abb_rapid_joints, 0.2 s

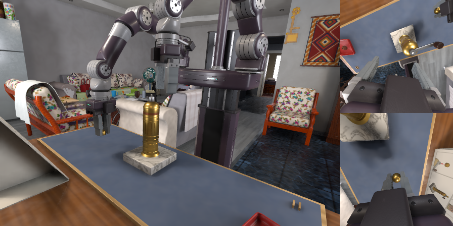R joints -3 64 12 69 1 35 -95, 552 -154 105, 0 0 -100, 99 12 0, 24. L joints -18 24 25 85 -1 45 -12, 465 67 286, 0 0 -100, -51 -86 0, 94. Torso joints 809. Base. Camera 894 413 344, -78 -58 -25, -61 79 5
T_ROB_R: MoveAbsJ [-2.7,64.2,11.8,68.6,1.1,35.1,-95.1], vmax, fine, tool0;
T_ROB_R: g_MoveTo 23.7;
T_ROB_L: MoveAbsJ [-18.5,24.1,25.3,85.2,-0.6,45.5,-12.0], vmax, fine, tool0;
T_ROB_L: g_MoveTo 93.7;
Set_torso [809.5];
Set_base [0.0,0.0,0.0];

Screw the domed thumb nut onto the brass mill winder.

T_ROB_R: MoveAbsJ [-3.4,58.4,12.0,72.6,1.0,36.7,-103.8], vmax, fine, tool0;
T_ROB_R: g_MoveTo 17.8;
T_ROB_L: MoveAbsJ [-11.6,21.4,27.2,88.9,-1.0,42.6,-18.4], vmax, fine, tool0;
Set_base [0.0,-0.1,0.0];
